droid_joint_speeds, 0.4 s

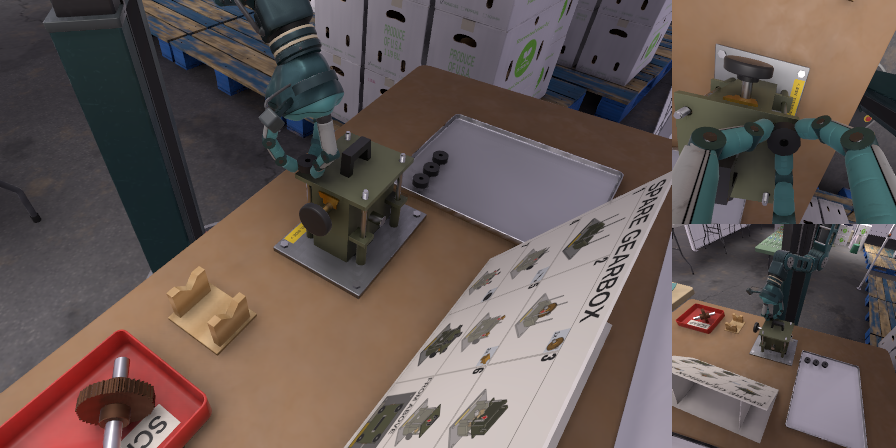R joints 76 1 106 9 -68 167, 188 -358 164, 0 -1 -100, -46 89 -1, 24, tips 0 -20 152, 18 10 151, -17 10 151. Torso joints 817. Base. Camera 120 -893 571, 14 69 -70, 98 -19 1

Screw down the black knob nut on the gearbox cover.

[0.00, 0.00, 0.00, -0.01, 0.00, 0.02, 0.81, 0.000, -0.071, 0.037, 0.077, 0.048, 0.051, -0.077, 0.048, 0.051, 0.000, 0.000, 0.000, 0.000]
